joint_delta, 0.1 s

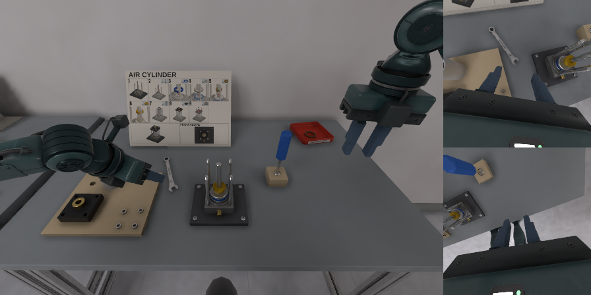R joints 102 58 -80 107 102 -107 -119, 419 -274 256, 0 0 -100, -17 -99 0, 28. L joints 87 64 -92 127 63 -59 -138, 467 187 137, 52 -27 -81, -46 -89 0, 63. Torso joints 356. Base. Head 0 38. Camera 115 0 496, 79 0 -62, 0 -100 0

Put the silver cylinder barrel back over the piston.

L541478510377639387437504 B500500500 E501499
